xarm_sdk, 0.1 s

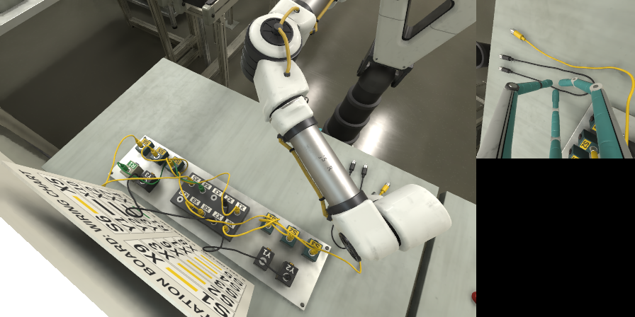R 501 55 53, -28 3 -96, 93 -25 -28, 15, tips 0 -14 200, 12 7 200, -12 7 200. Base. Camera 771 -139 688, -40 -22 -89, -46 89 -2
arm.set_servo_cartesian([500.6, 55.1, 52.6, -163.6, 2.4, 75.5])
arm.set_gripper_position(75)
arm.move_thumb(0.0, -13.8, 199.8)
arm.move_index(12.3, 7.2, 199.8)
arm.move_middle(-12.2, 7.2, 199.7)
base.move(0.0, 0.0, 0.0)

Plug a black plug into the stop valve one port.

arm.set_servo_cartesian([463.7, 50.7, 59.5, -153.3, 2.6, 80.5])
arm.set_gripper_position(72)
arm.move_index(11.9, 7.5, 199.8)
arm.move_middle(-11.5, 7.2, 199.8)
base.move(-0.1, 0.0, 0.0)
